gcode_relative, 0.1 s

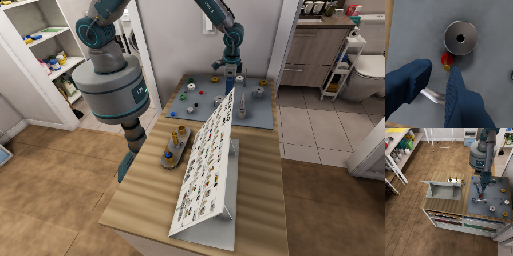R 643 6 111, 0 1 -100, 0 100 1, 23. Base. Camera 694 -761 615, -23 68 -70, 97 24 -8

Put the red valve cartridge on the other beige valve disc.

G91 G1 X0.3 Y0.5 Z-5.2 A-0.1 B-0.2 C0.2 S23.3
